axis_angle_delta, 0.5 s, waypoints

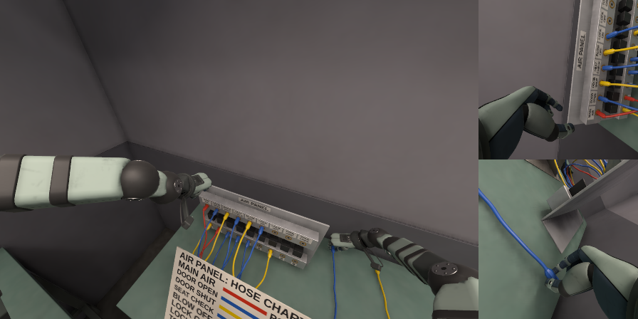R 542 -375 852, 14 -2 -99, 25 97 2, 4, tips 12 27 104, 13 49 105, 5 37 54, -8 35 48. L 498 179 1199, 35 32 -88, -77 63 -7, 17, tips 12 -19 105, 13 -60 105, 5 -36 62, -8 -34 55. Base. Camera 143 8 1598, 81 9 -58, 11 -99 0

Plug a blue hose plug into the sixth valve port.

right position: -0.1 0.0 7.3; rotation: -0.16 -0.98 -0.09 6.4; gripper: 0.0; thumb: 0.2 1.1 -0.3; index: 0.2 -1.0 -0.4; middle: 0.0 0.1 -0.1; ring: 0.0 0.1 -0.1
left position: 0.0 0.0 0.0; rotation: -0.63 -0.77 -0.06 0.1; gripper: 1.7; thumb: 0.0 0.0 0.0; middle: 0.0 0.0 0.1; ring: 0.0 0.0 -0.1
base: 0.0 0.0 0.0
